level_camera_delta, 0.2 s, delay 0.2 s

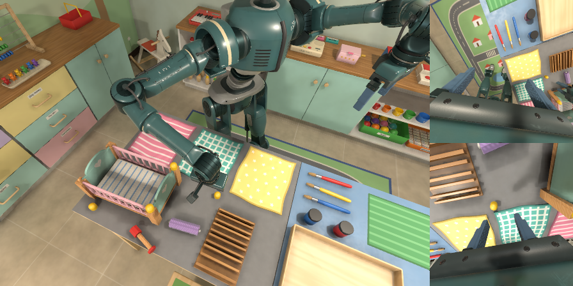R 11 718 338, 6 98 20, -94 -1 35, 55. L 465 416 475, 0 100 0, -84 0 -55, 110. Base. Camera 846, 3 81 59, 100 -4 0

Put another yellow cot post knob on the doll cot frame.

R521560491499500500500 L500500500 B500500500
